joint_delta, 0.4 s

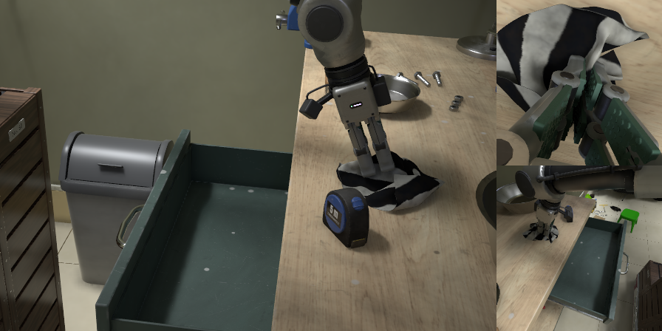R joints 99 63 41 5 53 -12, 68 -928 917, 0 -40 -92, 100 1 0, 3. Camera -869 -809 1383, 88 8 -47, 11 -99 5

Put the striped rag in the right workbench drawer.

R510397621504509490502
